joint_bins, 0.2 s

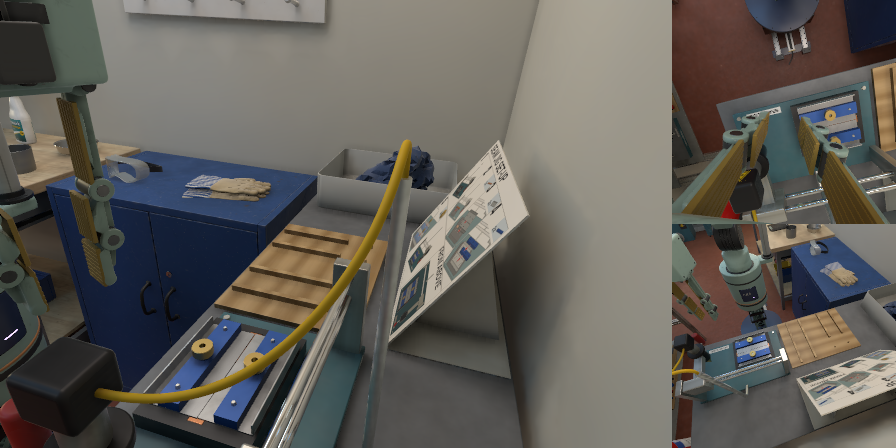R joints 15 14 121 1 44 5, 584 -148 230, 2 1 -100, 37 93 2, 46. Torso joints 155. Camera 899 -373 439, -23 87 -44, 96 28 5

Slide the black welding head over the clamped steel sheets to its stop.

139 131 123 127 132 71 66 128
